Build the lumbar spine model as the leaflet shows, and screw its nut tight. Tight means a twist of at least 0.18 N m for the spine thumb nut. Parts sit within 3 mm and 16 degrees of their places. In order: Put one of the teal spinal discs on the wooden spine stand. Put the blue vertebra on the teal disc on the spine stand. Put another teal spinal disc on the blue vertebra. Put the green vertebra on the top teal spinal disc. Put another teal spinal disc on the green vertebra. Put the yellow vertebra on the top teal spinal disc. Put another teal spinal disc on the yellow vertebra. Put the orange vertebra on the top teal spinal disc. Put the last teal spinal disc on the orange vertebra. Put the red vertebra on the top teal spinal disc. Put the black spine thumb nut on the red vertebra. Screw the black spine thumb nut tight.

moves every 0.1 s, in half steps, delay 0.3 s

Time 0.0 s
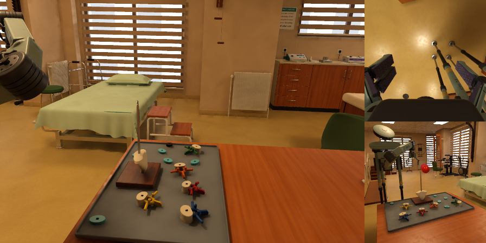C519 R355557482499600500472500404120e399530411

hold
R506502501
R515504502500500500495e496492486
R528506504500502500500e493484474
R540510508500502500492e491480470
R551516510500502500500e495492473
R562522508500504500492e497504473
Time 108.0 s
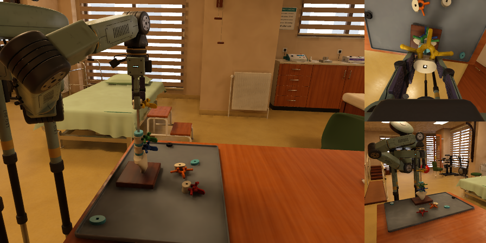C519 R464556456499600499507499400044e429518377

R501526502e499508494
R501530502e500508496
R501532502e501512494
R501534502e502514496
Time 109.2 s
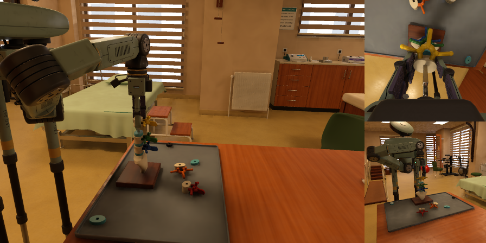C519 R464572456500600499507499400044e429524374

hold
hold
hold
R501500502500500500515
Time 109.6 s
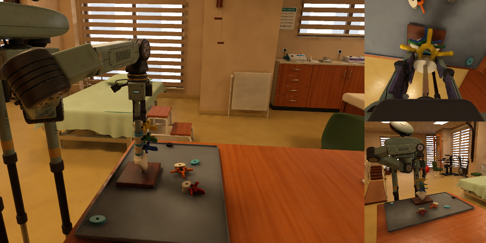C519 R464576456499600499507499400044e430525374

R501500502500500500512
hold
hold
hold
hold
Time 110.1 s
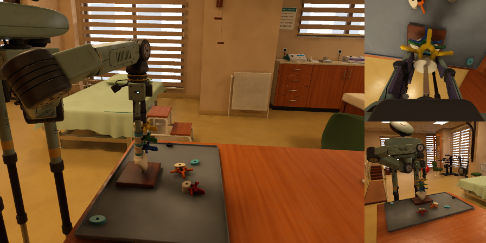C519 R464576456499600499507499400050e430525374

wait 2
R500490500
R500480500
R502468499
R503458498
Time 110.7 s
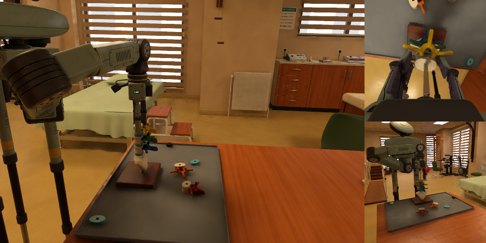C519 R464576456500600499507499400056e430525374

R512452497
R525452499
R545464496e512484516
R554478488e513490513
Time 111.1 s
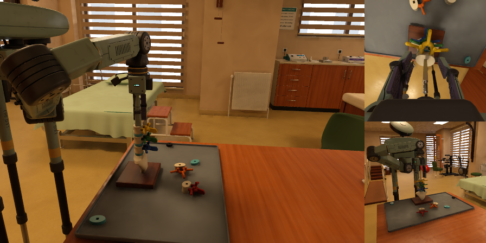C519 R465569456500600499507499400056e429523375

R533492463
R504504439500502500497
R483510428
R474512432500502500496
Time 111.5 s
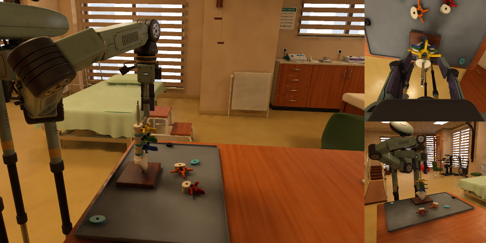C519 R473561455499600499507499400056e432520378

R472512433500504500500e436530462
R473512430e423516468
R470516429e417504476
R468522433498502501500e408496482
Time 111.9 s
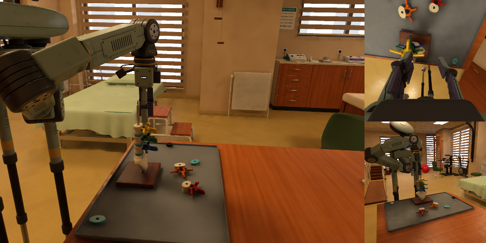C519 R471562441499600500505500400051e422527370

R465528440e416510482
R463530445500502500497e426526483
R463534448e418512493
R462538451498500501496e419506499
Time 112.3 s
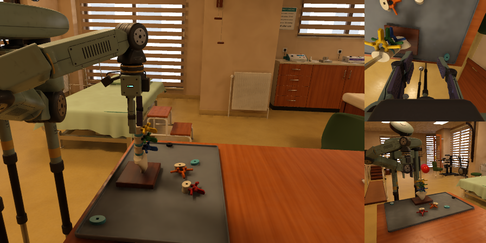C519 R465566425499600500503500400052e404529364

R465540451e431526496
R468540449e437540494
R465544448
R465546451
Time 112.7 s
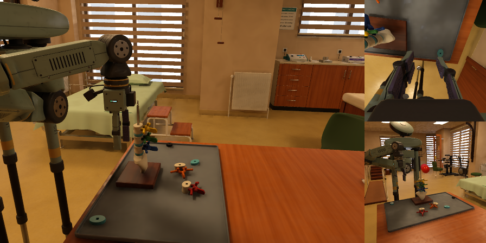C519 R456574414499600500503500400047e386533361

R467556455
R471562461
R477568474
R483572485
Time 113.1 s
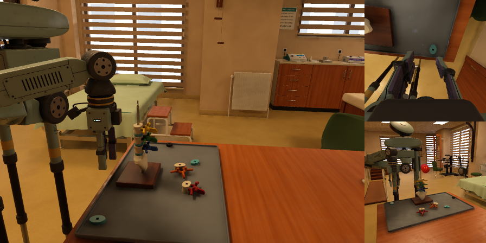C519 R449584403499600500503500400047e372543361

R493566493
R499558498
R501548502
R502538499
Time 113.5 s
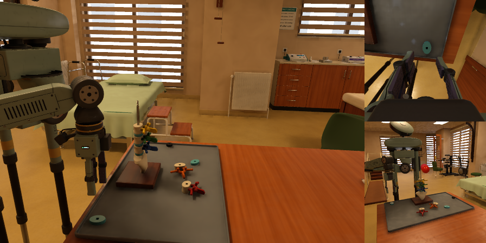C519 R444599396499600500503500400047e362555362

R501528497
R500520500
R498510501
hold
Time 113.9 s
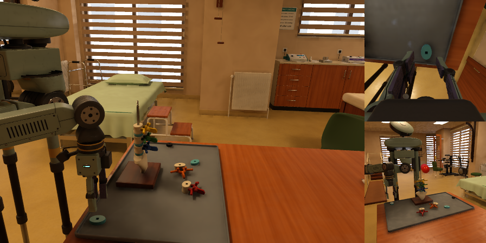C519 R444610396499600500503500400047e361560362

R500500500
hold
hold
R500504500
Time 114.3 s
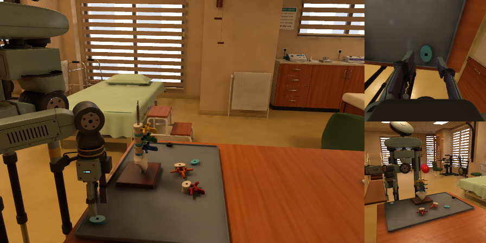C519 R444612396499600500503500400047e361562362

R500508500500502500500
R500516500
R500520500
R501522497
R501524497
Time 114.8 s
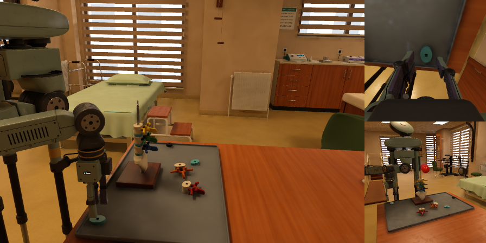C519 R444614396499600500502500400047e361562362

R501522497
R501518497
R501514497
R500510500
